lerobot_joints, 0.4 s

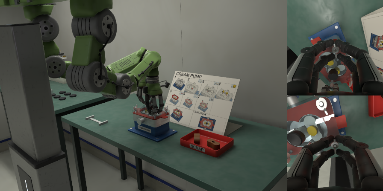R joints -18 -24 77 51 132 132 -105, 453 -72 995, 0 0 -100, -24 -97 0, 0, tips 18 -8 147, 18 8 146, -18 8 146, -18 -8 146. L joints -15 4 49 53 129 136 -63, 536 73 995, 0 0 -100, 89 -46 0, 1, tips 19 7 147, 18 -10 147, -18 -7 146, -18 12 147. Torso joints 845. Base. Camera -444 -1004 1465, 64 71 -29, 73 -68 -7
{"right_j1.pos": -18.5, "right_j2.pos": -24.3, "right_j3.pos": 77.4, "right_j4.pos": 51.2, "right_j5.pos": 132.2, "right_j6.pos": 131.7, "right_j7.pos": -105.4, "right_grip.pos": 0, "right_thumb_x.pos": 18.1, "right_thumb_y.pos": -8.4, "right_thumb_z.pos": 147.1, "right_index_x.pos": 18.4, "right_index_y.pos": 7.5, "right_index_z.pos": 146.5, "right_middle_x.pos": -18.4, "right_middle_y.pos": 8.3, "right_middle_z.pos": 146.5, "right_ring_x.pos": -18.4, "right_ring_y.pos": -8.0, "right_ring_z.pos": 146.5, "left_j1.pos": -15.3, "left_j2.pos": 4.1, "left_j3.pos": 49.4, "left_j4.pos": 53.4, "left_j5.pos": 128.8, "left_j6.pos": 136.3, "left_j7.pos": -63.0, "left_grip.pos": 1, "left_thumb_x.pos": 18.5, "left_thumb_y.pos": 6.9, "left_thumb_z.pos": 146.7, "left_index_x.pos": 18.4, "left_index_y.pos": -10.4, "left_index_z.pos": 147.3, "left_middle_x.pos": -18.4, "left_middle_y.pos": -6.7, "left_middle_z.pos": 146.1, "left_ring_x.pos": -18.4, "left_ring_y.pos": 12.0, "left_ring_z.pos": 147.4, "t1.pos": 845.2, "forward.pos": 0.0, "left.pos": 0.0, "turn_left.pos": 0.0}

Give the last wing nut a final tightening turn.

{"right_j1.pos": -18.6, "right_j2.pos": -22.5, "right_j3.pos": 72.7, "right_j4.pos": 55.6, "right_j5.pos": 130.4, "right_j6.pos": 134.0, "right_j7.pos": -80.9, "right_grip.pos": 0, "right_thumb_x.pos": 18.1, "right_thumb_y.pos": 16.5, "right_thumb_z.pos": 132.5, "right_index_x.pos": 18.4, "right_index_y.pos": -23.5, "right_index_z.pos": 126.5, "right_middle_x.pos": -18.4, "right_middle_y.pos": -23.7, "right_middle_z.pos": 125.5, "right_ring_x.pos": -18.4, "right_ring_y.pos": 22.9, "right_ring_z.pos": 126.9, "left_j1.pos": -15.4, "left_j2.pos": 1.0, "left_j3.pos": 57.1, "left_j4.pos": 45.9, "left_j5.pos": 132.7, "left_j6.pos": 130.7, "left_j7.pos": -107.8, "left_grip.pos": 0, "left_thumb_x.pos": 18.5, "left_thumb_y.pos": -14.5, "left_thumb_z.pos": 133.5, "left_index_x.pos": 18.4, "left_index_y.pos": 23.2, "left_index_z.pos": 125.9, "left_middle_x.pos": -18.4, "left_middle_y.pos": 25.4, "left_middle_z.pos": 125.7, "left_ring_x.pos": -18.4, "left_ring_y.pos": -26.2, "left_ring_z.pos": 124.4, "t1.pos": 848.5, "forward.pos": 0.0, "left.pos": 0.0, "turn_left.pos": 0.0}
